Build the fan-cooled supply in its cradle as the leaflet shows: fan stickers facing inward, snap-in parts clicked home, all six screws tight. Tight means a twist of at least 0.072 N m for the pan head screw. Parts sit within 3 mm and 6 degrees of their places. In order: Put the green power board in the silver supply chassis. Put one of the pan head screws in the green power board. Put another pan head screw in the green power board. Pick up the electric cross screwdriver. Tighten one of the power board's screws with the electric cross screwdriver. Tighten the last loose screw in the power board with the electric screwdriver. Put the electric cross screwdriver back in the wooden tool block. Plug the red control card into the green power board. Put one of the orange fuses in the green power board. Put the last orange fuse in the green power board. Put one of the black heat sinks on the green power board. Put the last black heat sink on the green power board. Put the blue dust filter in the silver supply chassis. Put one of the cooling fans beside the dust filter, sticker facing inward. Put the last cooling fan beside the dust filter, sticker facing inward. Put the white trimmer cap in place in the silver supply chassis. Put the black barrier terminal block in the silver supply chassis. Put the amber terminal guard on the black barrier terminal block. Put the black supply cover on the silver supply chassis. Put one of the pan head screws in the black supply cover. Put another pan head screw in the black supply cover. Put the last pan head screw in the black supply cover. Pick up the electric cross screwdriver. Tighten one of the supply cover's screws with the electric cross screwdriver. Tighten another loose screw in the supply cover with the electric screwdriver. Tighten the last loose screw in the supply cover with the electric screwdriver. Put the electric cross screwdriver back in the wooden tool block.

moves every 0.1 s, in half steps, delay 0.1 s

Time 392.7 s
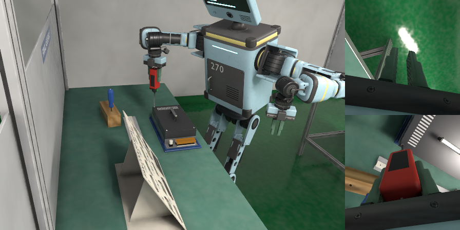C529 R484646614501600500586499449042e468606688 L619664517500600500597500477016e693612536

R500514500
R500512500
hold
R500510500
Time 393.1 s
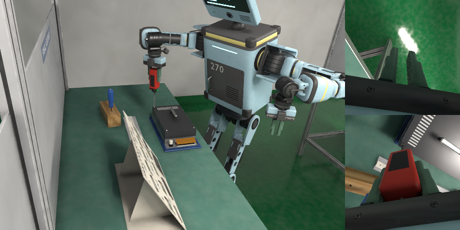C529 R483646614502600501586499449042e468607688 L619664517500600500597500477016e693612536

hold
hold
hold
R502510501
